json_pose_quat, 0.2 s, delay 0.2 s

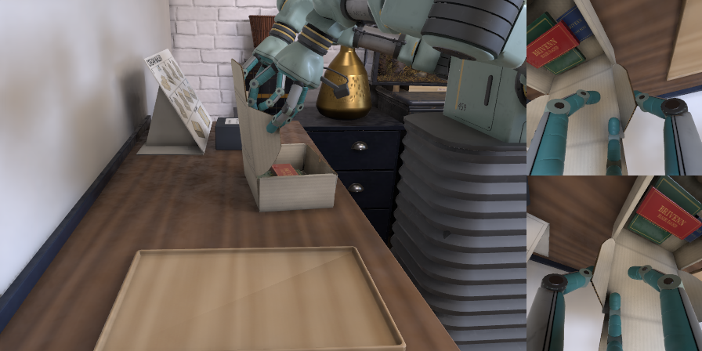R 590 -110 190, 45 18 -87, -8 98 16, 46, tips 0 -33 147, 27 16 147, -25 16 147. L 567 109 190, 48 -8 -87, -13 98 -16, 47, tips 0 33 147, 27 -16 147, -26 -16 147. Base. Camera 641 926 370, -7 -94 -34, -100 7 1
{"right": {"position": [0.590, -0.110, 0.190], "rotation": [0.234, -0.020, 0.968, 0.089], "gripper": 0.046, "thumb": [0.000, -0.033, 0.147], "index": [0.027, 0.016, 0.147], "middle": [-0.025, 0.016, 0.147]}, "left": {"position": [0.567, 0.109, 0.190], "rotation": [0.243, -0.082, 0.965, -0.062], "gripper": 0.047, "thumb": [0.000, 0.033, 0.147], "index": [0.027, -0.016, 0.147], "middle": [-0.026, -0.016, 0.147]}, "base": [0.000, 0.000, 0.000]}

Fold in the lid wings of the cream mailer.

{"right": {"position": [0.584, -0.080, 0.200], "rotation": [0.188, 0.199, 0.941, 0.199], "gripper": 0.048, "thumb": [0.000, -0.031, 0.146], "middle": [-0.031, 0.015, 0.147]}, "left": {"position": [0.567, 0.078, 0.200], "rotation": [0.209, -0.298, 0.914, -0.177], "thumb": [0.000, 0.031, 0.146], "middle": [-0.030, -0.014, 0.147]}}
